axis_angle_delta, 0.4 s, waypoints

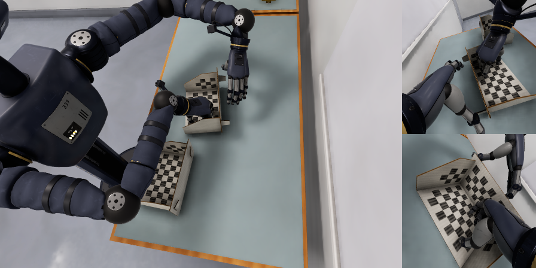R 424 233 16, 0 0 -100, 64 77 0, 45, tips 14 6 123, 15 89 124, 6 43 74, -10 41 66, -21 39 60. L 489 344 83, -31 -13 -94, -43 90 1, 96, tips 15 36 107, 21 -130 107, 4 -130 108, -12 -131 104, -30 -124 84. Camera 685 -177 764, -28 39 -88, 93 34 -14

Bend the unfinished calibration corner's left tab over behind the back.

right position: 0.1 -0.2 -1.6; rotation: -0.93 0.32 -0.18 0.8; gripper: 3.1; thumb: 0.1 0.9 0.0; index: 0.2 -0.9 0.0; middle: 0.0 0.0 0.0; ring: 0.0 0.0 0.0; little: 0.0 0.0 0.0
left position: 0.7 -1.3 -2.8; rotation: -0.28 0.66 0.70 0.7; thumb: 0.0 0.0 0.0; index: 0.0 0.0 0.0; middle: 0.0 0.0 0.0; ring: 0.0 0.0 0.0; little: -0.1 0.0 -0.1
